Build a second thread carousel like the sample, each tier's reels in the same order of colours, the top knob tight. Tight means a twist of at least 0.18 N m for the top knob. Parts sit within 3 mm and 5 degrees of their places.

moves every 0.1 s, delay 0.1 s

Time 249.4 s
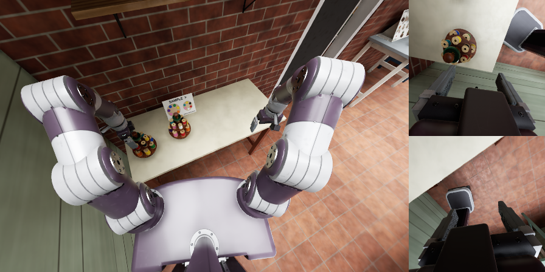C561 R570658348500600500599500511094e555550302 L402669337500600501547501412094e423558298

L492505512500490500500
L489508518500485500476
L487510524500480500500
L485512529500477500488
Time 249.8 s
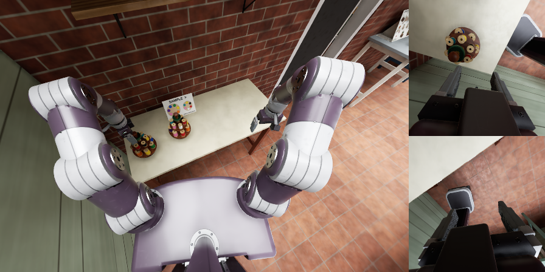C561 R570658348500600500599500511094e555550302 L398672343500600500561500421062e420564303

L485515528501478500500
L487517523501482501500
L491519515501488501500
L495520508501493500500
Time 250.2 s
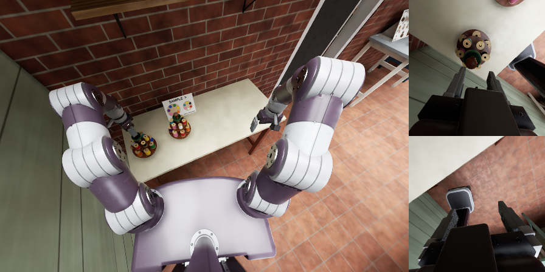C561 R571658348500600500599500511094e555550302 L392679354500600500582500442050e416575310

L497521503501496500500
L499521500
L500516499
L500510499
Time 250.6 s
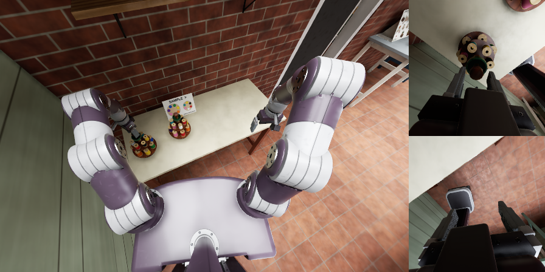C561 R571658348500600500599500511094e555550302 L391688356500600500584500446050e414582313

L501505499
hold
L500499499
hold
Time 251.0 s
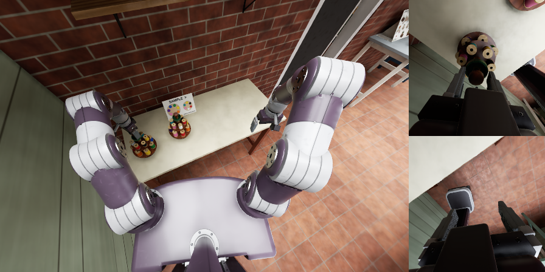C561 R571658348500600500599500511094e555550302 L391690356500600500584500446050e414583314

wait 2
L500499499500500500460
L500499499500500500460
L500499499500500500460
L500499499500500500490
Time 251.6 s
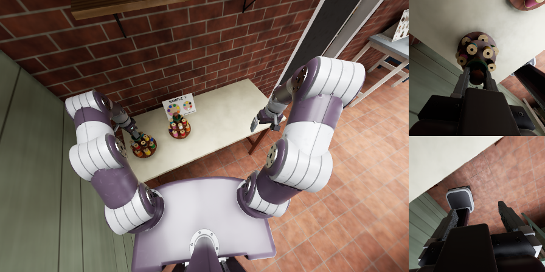C561 R571658348500600500599500511094e555550302 L391690356500600500584500446030e414583314

L500499499500500500490
L500499499500500500490
L500499499500511500500
L500499499500529500500
L501499499500532501500
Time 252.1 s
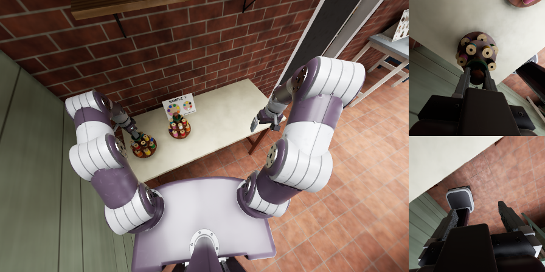C561 R571658348500600500599500511094e555550302 L391690356500600500573500431031e414583314

L501499499500518501500
L501499499500506500500
hold
hold
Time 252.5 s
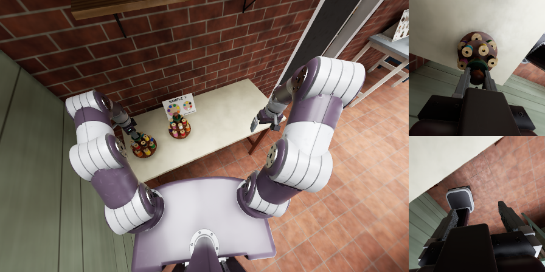C561 R571658348500600500599500511094e555550302 L391690356499600500561501421030e414583314

L500499499500523500500
L500499498500542500500
L500499498500532500500
hold
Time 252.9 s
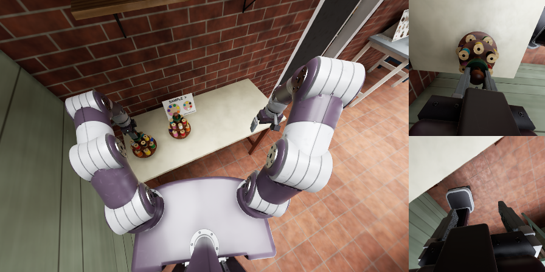C561 R571658348500600500599500511094e555550302 L391690356500600501527501404031e414582313

L501499499500503500500
hold
hold
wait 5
L501499499500500500516
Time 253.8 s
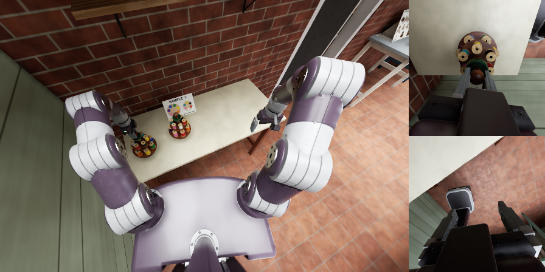C561 R571658348500600500599500511094e555550302 L391690356499600501525501403030e414583313

hold
hold
hold
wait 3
L500498499500500500460
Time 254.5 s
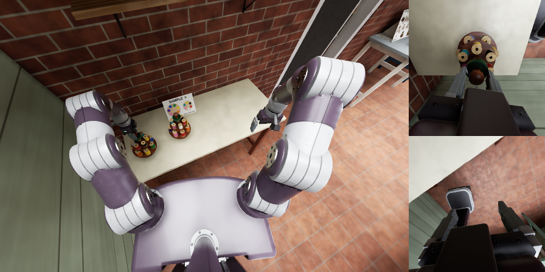C561 R571658348500600500599500511094e555550302 L391690356500600500525501403046e414583314

L500498499500500500460
L500499499500500500460
L501499498500500500490
L501499498500500500490
L501499498500500500490
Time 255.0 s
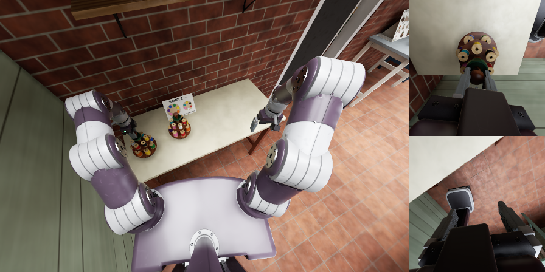C561 R571658348500600500599500511094e555550302 L391690356500600500525500403030e414582313

hold
L500501499
L500504499
L500506499
L500509498
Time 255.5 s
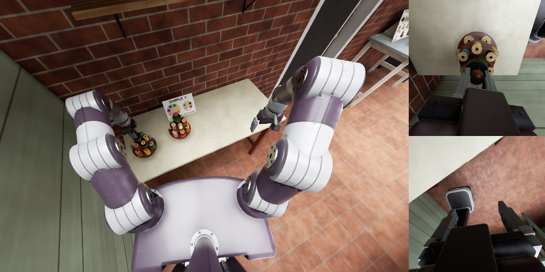C561 R570658348500600500599500511094e555550303 L390690357499600500525501403030e414583314

hold
L500509498
hold
hold
L500504498
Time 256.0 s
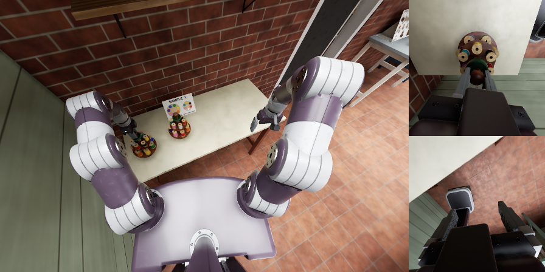C561 R570658348500600500599500511094e555550303 L390691357499600501525501403030e413583315

L500500498500500500520
L500499498
L500498499
hold
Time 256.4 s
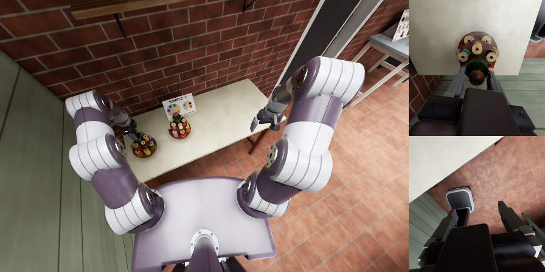C561 R571658348500600500599500511094e555550302 L391690356499600501525501403050e415582313

L501497498
L501495498
L501490499
L501481498
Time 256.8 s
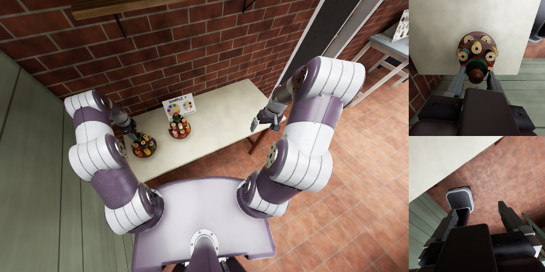C561 R571658348500600500599500511094e555550302 L391688356499600501525501403050e415581313

L503473494500499500510
L508471483500496500500
L515473471500492499527
L519474463500490499500
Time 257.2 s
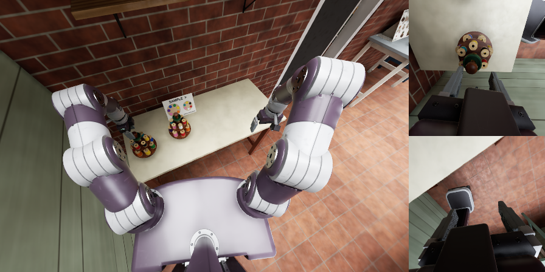C561 R571658347500600500599500511094e555550302 L395676348499600502533502406087e418569306

L521475461499490499506
L519479466499491500500
L515485473499492500500
L510491481499495499500
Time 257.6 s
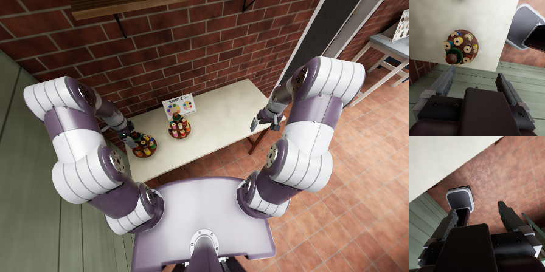C561 R570658348500600500599500511094e555550303 L403668335499600501544502410094e424557296

L506494488499497499500
L503497493
hold
hold
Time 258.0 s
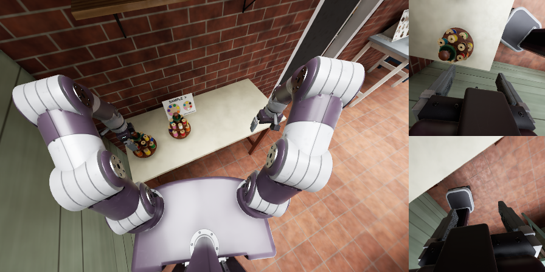C561 R570658348500600500599500511094e555550302 L404667333499600501546501411094e425555294

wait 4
L499499499
hold
hold
hold
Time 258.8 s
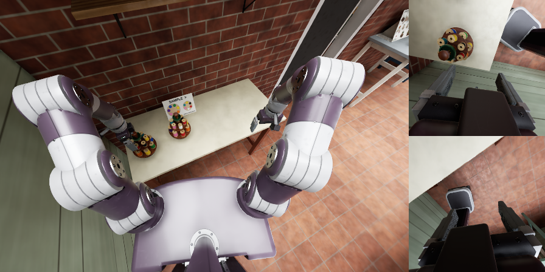C561 R571658348500600500599500511094e555550302 L403667333500600501546501411094e425555294

hold
hold
hold
hold
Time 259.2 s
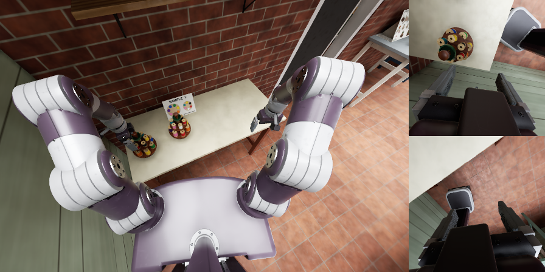C561 R570658348500600500599500511094e555550302 L403667333500600501546501411094e425555294

hold
hold
hold
hold
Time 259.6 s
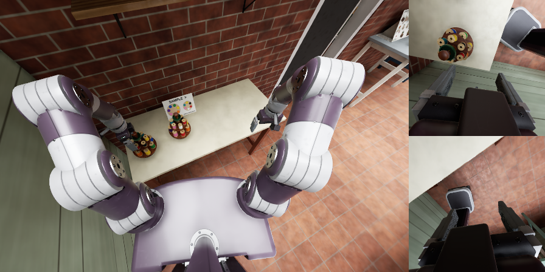C561 R571658348500600500599500511094e555550302 L403667333500600501546501411094e425555294

done
